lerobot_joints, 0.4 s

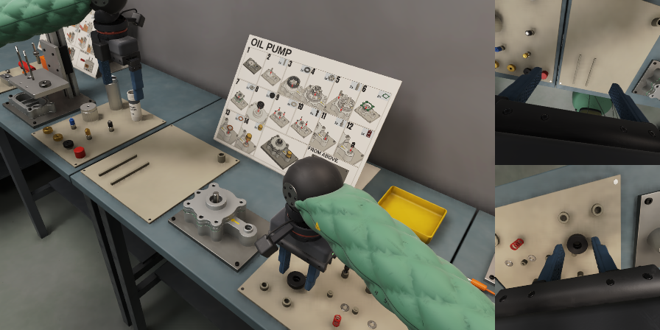R joints 91 52 -89 122 -89 91 -110, 645 -189 815, -1 0 -100, -1 100 0, 45. L joints 95 62 -75 110 99 -107 50, 698 361 983, -1 0 -100, 0 -100 0, 110. Torso joints 463. Base. Camera 251 -380 1388, 62 50 -61, 64 -77 3
{"right_j1.pos": 91.0, "right_j2.pos": 52.0, "right_j3.pos": -89.2, "right_j4.pos": 122.0, "right_j5.pos": -88.8, "right_j6.pos": 91.0, "right_j7.pos": -110.4, "right_grip.pos": 41, "left_j1.pos": 94.9, "left_j2.pos": 61.6, "left_j3.pos": -75.2, "left_j4.pos": 110.2, "left_j5.pos": 98.7, "left_j6.pos": -107.1, "left_j7.pos": 50.3, "left_grip.pos": 100, "t1.pos": 462.5, "forward.pos": 0.0, "left.pos": 0.0, "turn_left.pos": 0.0}

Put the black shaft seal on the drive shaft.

{"right_j1.pos": 90.3, "right_j2.pos": 52.0, "right_j3.pos": -89.5, "right_j4.pos": 122.1, "right_j5.pos": -89.6, "right_j6.pos": 90.5, "right_j7.pos": -110.3, "right_grip.pos": 41, "left_j1.pos": 94.9, "left_j2.pos": 61.6, "left_j3.pos": -75.2, "left_j4.pos": 110.2, "left_j5.pos": 98.7, "left_j6.pos": -107.1, "left_j7.pos": 50.3, "left_grip.pos": 100, "t1.pos": 462.6, "forward.pos": 0.0, "left.pos": 0.0, "turn_left.pos": 0.0}
